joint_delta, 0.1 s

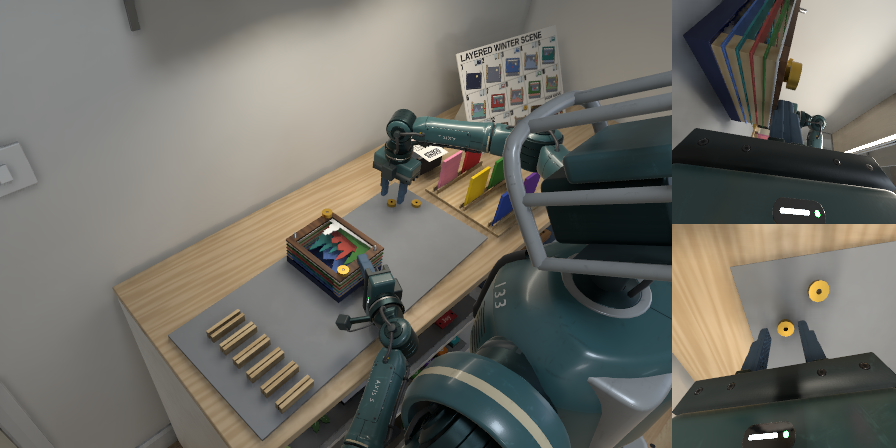R joints 77 44 -84 65 -97 84 -73, 567 -342 844, 0 0 -100, -100 -7 0, 39. L joints 18 18 -64 112 -44 -41 -25, 444 -74 895, 85 -52 -5, 4 -3 100, 0. Torso joints 362. Base. Camera 9 515 1694, 48 -55 -69, -73 -68 3

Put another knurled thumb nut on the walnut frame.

R499499500500500499501500 L501501497497510495496501
